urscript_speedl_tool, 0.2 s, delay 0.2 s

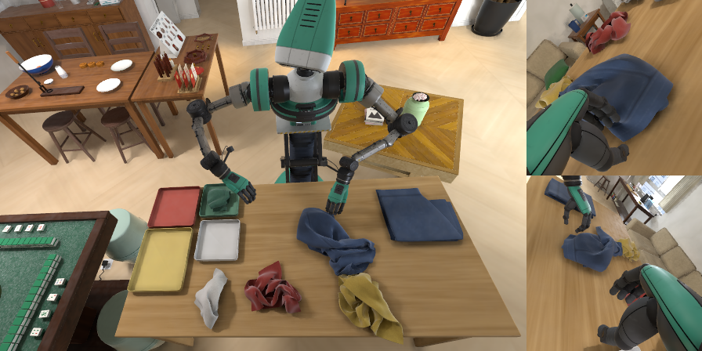R -158 915 611, 15 99 -9, 85 -17 -50, 48, tips 15 15 124, 21 78 126, 4 79 125, -12 79 121, -28 80 110. L 219 1048 611, -3 100 -5, 47 5 88, 35, tips 15 -22 124, 21 -72 126, 4 -72 126, -13 -73 122, -27 -75 109. Base. Camera 1108, -7 79 61, 100 9 0

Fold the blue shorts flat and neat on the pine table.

speedl(in_tool([0.000, 0.000, 0.000, 0.00, 0.00, 0.00]), a=5) # right
rq_move(128) # right
set_thumb([0.000, 0.000, 0.000]) # right
set_index([0.000, 0.000, 0.000]) # right
set_middle([0.000, 0.000, 0.000]) # right
set_ring([0.000, 0.000, 0.000]) # right
set_little([0.000, 0.000, 0.000]) # right
speedl(in_tool([0.000, -0.005, 0.023, -0.06, 0.01, 0.00]), a=5) # left
rq_move(160) # left
set_thumb([0.000, 0.000, 0.000]) # left
set_index([0.000, 0.000, 0.000]) # left
set_middle([0.000, 0.000, 0.000]) # left
set_ring([0.000, 0.000, 0.000]) # left
set_little([0.000, 0.000, 0.000]) # left
set_base([0.000, 0.000, 0.00])
